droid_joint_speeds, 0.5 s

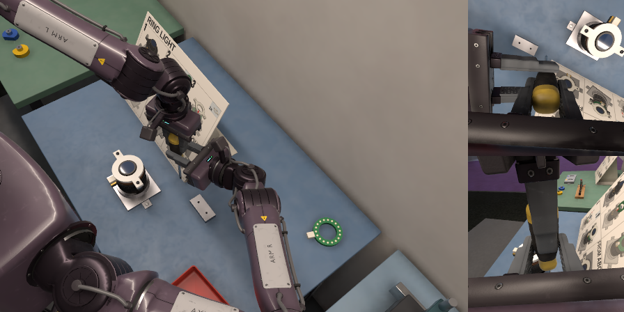R joints 106 71 -124 121 -6 43 -112, 405 -60 1134, -8 97 -25, 100 8 0, 32. L joints 145 -2 -121 100 -46 49 25, 406 -61 1159, -1 1 -100, -15 99 1, 29. Torso joints 794. Base. Camera 73 -474 1937, 43 32 -85, 64 -77 4

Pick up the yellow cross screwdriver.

[0.00, 0.00, 0.00, 0.00, 0.00, 0.00, 0.00, 0.53, 0.00, 0.00, 0.00, 0.00, 0.00, 0.00, 0.00, 1.00, 0.000, 0.000, 0.000, 0.000]
